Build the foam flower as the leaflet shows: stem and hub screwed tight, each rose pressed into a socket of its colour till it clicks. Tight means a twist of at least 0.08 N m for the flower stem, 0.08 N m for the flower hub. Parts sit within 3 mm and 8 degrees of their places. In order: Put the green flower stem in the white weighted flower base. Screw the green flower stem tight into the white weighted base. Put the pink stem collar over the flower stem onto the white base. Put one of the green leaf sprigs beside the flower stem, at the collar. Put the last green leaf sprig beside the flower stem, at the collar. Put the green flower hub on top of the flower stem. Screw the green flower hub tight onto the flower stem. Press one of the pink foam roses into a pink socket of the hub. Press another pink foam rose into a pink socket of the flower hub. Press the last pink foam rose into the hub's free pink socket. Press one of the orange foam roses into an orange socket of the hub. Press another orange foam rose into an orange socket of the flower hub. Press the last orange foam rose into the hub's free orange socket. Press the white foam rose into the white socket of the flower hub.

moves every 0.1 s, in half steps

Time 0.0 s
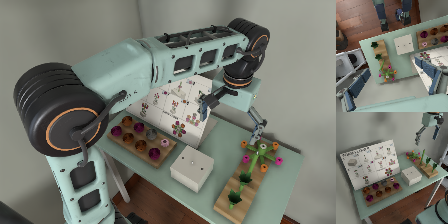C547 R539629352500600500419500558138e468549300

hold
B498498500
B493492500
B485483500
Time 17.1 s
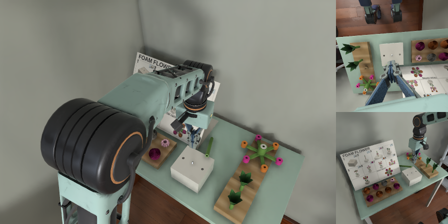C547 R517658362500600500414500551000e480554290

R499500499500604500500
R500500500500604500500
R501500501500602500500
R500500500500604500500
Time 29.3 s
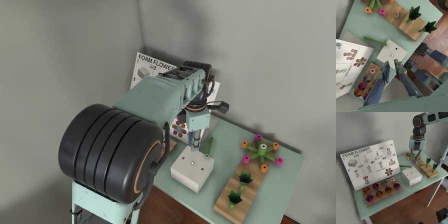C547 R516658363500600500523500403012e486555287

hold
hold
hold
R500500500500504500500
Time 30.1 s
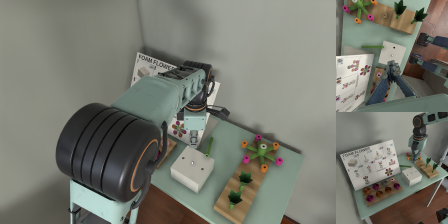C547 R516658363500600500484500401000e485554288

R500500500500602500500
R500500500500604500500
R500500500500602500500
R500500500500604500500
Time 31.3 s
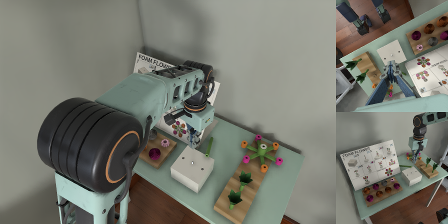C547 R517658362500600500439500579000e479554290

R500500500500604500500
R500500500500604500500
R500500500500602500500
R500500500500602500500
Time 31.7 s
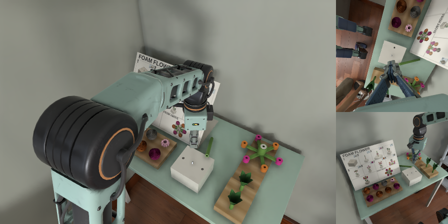C547 R517658362500600500512500599000e477554291

R499500501500604500500
R500500500500604500500
R500500500500604500500
R500500500500604500500
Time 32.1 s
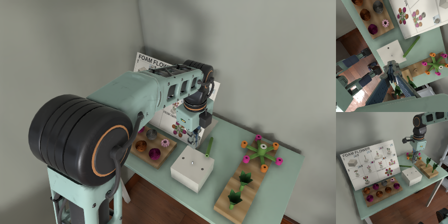C547 R516658362500600500579500562000e476554292

R500500500500602500500
R501500499500602500500
R501500499500590500500
R500502500500574500526
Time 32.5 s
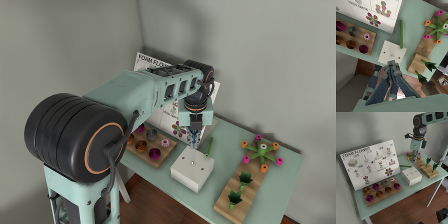C547 R516658362500600500600500493000e474554293

R499500501500544500500
R500500500500518500500
hold
hold
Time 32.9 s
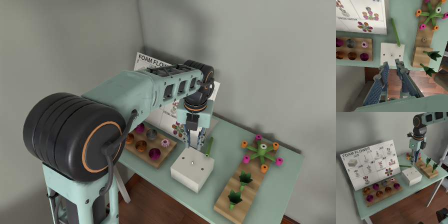C547 R516658362500600500596500473026e473554293

hold
hold
hold
R500500500500470500500
R500500500500438500500
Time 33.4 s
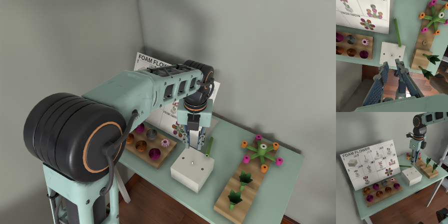C547 R516658362500600500599500488026e474554293

R500500500500416500500
R500500500500402500500
R500500500500396500500
R500502500500396500500
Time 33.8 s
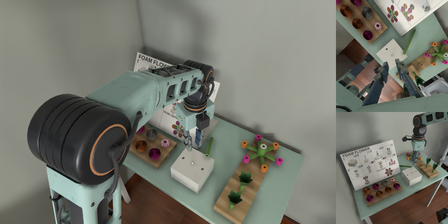C547 R516658362500600500587500549026e475554292

R500502500500396500500
R500500500500396500500
R500500500500396500500
R500500500500398500500
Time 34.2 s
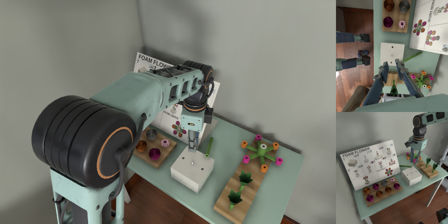C547 R516658362500600500519500598026e477554291

R500500500500398500500
R500500500500396500500
R500500500500396500500
R500500500500396500500
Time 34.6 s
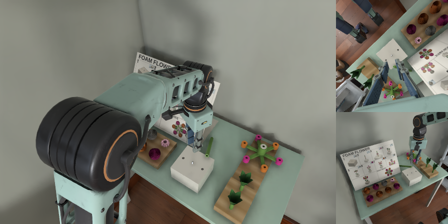C547 R517658362500600500444500583026e479554290

R500500500500396500500
R500500500500398500500
R500500500500396500500
R500500500500396500500
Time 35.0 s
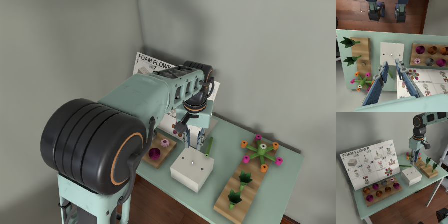C547 R517658362500600500402500520026e480554289

R500500500499396499500
R500500500499396499500
R499500501500396500500
R500500500500396500500
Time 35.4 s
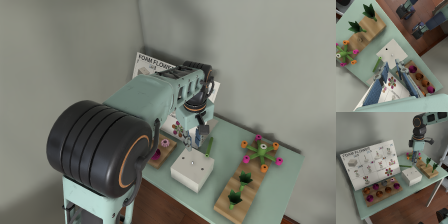C547 R517658363500600500417500445026e482554289

R500500500500398500500
R500500500500396500500
R500500500500398500500
R500500500500400500500
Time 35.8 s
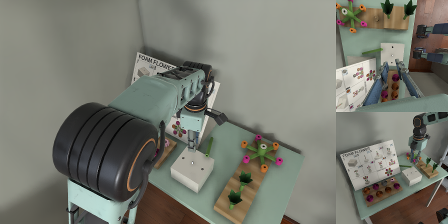C547 R517658363500600500470500405026e484554288

R500500500500408500500
R500500500500426500500
R500500500500456500500
hold
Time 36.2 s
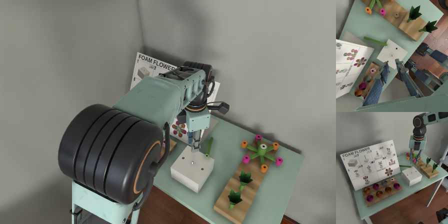C547 R516658363500600500524500403026e486555287

hold
R500500500500500500474
hold
hold
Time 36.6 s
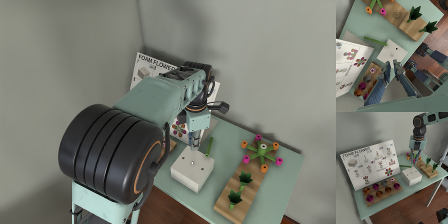C547 R516658363500600500524500403012e486555287

hold
hold
hold
R500500500500506500500
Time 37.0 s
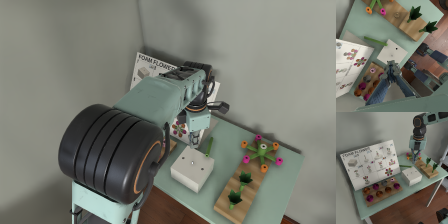C547 R516658363500600500523500403000e486555287

R500500500500532500500
R500500500500560500500
R500500500500582500500
R500500500500598500500
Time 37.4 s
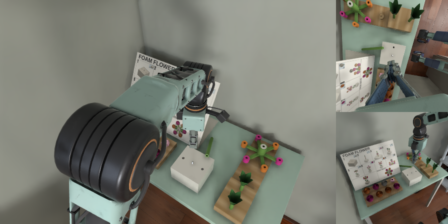C547 R517658363500600500475500403000e485554287

R500500500500602500500
R500500500500606500500
R500500500500606500500
R500500500500606500500
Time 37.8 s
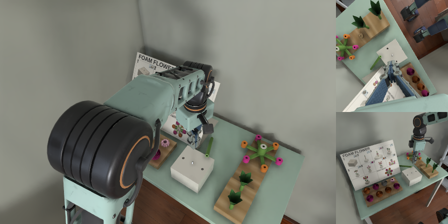C547 R517658363500600500413500450000e482554288

R500500500500602500500
R500500500500602500500
R500500500500604500500
R500500500500604500500
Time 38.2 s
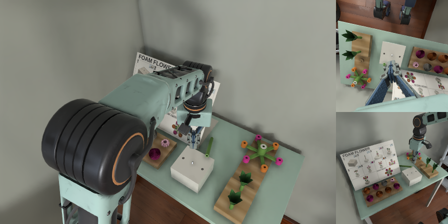C547 R517658362500600500403500526000e481554289

R500500500500606500500
R500500500500604500500
R500500500500604500500
R500500500500604500500
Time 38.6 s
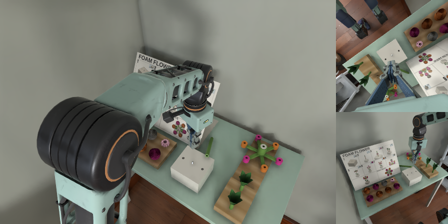C547 R517658362500600500449500586000e479554290

R500500500501606501500
R500500500501606501500
R500500500500604500500
R500500500500604500500
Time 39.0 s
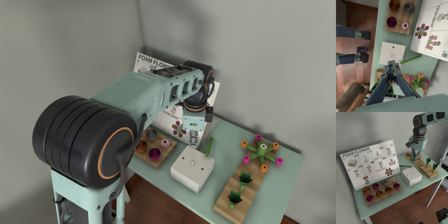C547 R516658362500600500526500597000e477554291

R500500500500604500500
R500500500500602500500
R500500500500590500500
R500500500500578500500
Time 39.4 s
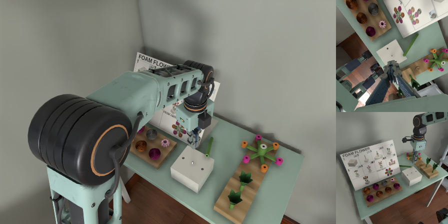C547 R516658362500600500583500556000e476554292

R500500500500566500500
R500500500500562500500
R500500500500568500500
R500500500500574500500
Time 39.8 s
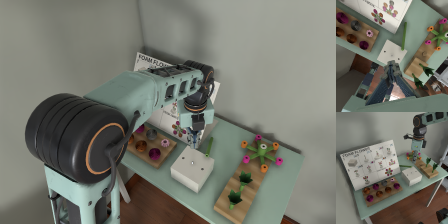C547 R516658362500600500599500515000e474554293

R499500501500568500500
R500500500500558500500
R500500500500534500500
hold
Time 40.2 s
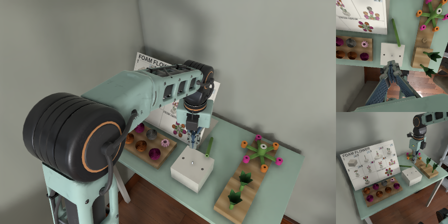C547 R516658362500600500596500474000e473554293

hold
R500500500500500500526
hold
hold
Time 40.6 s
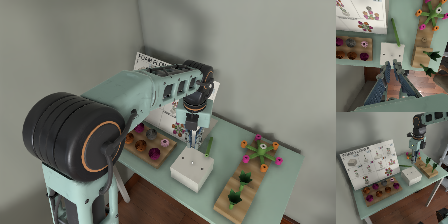C547 R516658362500600500596500473018e473554293

hold
hold
hold
R500500500500496500500
R500500500500476500500
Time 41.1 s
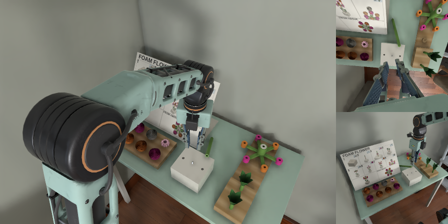C547 R516658362500600500597500475026e473554293

R500500500500452500500
R500500500500434500500
R501500499500424500500
R500500500500420500500
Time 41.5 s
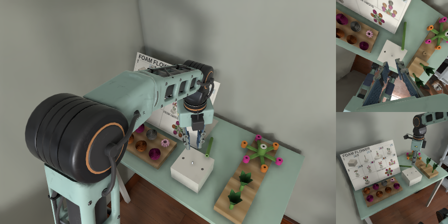C547 R516658362500600500598500520026e474554293

R500500500500420500500
R500500500500428500500
R500500500500442500500
R500500500500468500500
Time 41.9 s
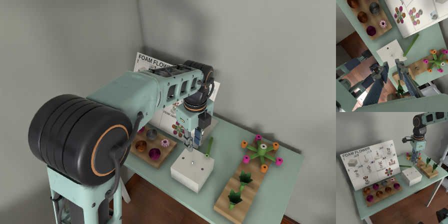C547 R516658362500600500574500567026e476554292

R500500500500488500500
hold
R500500500500500500474
hold
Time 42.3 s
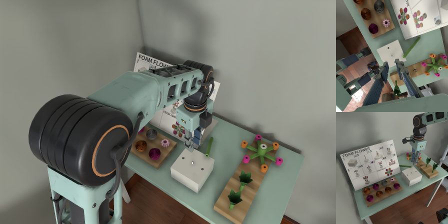C547 R516658362500600500571500571023e476554292

hold
hold
hold
hold
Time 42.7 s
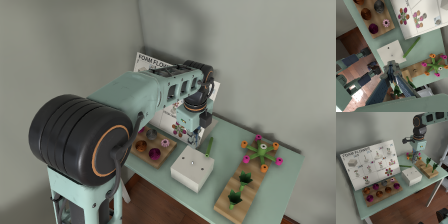C547 R516658362500600500571500571000e476554292

R500500500500504500500
R500500500500518500500
R500500500500534500500
R500500500500540500500
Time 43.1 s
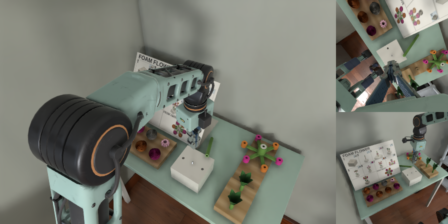C547 R516658362500600500579500561000e475554292

R500500500500542500500
R500500500500548500500
R500500500500556500500
R500500500500566500500
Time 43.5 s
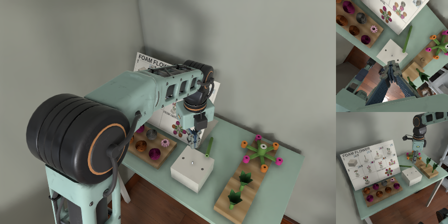C547 R516658362500600500596500528000e475554293

R500502500500574500500
R499502501500570500500
R500500500500558500500
R500498500500534500500
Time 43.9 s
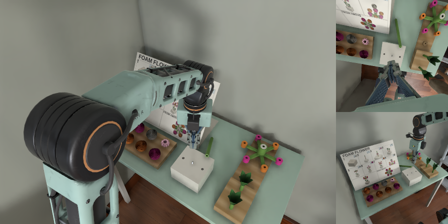C547 R516658362500600500598500479000e473554293

hold
R500500500
hold
R500500500500500500526
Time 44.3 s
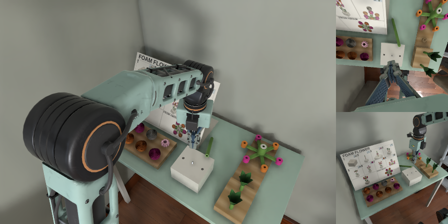C547 R516658362500600500597500474000e473554293

hold
hold
hold
hold
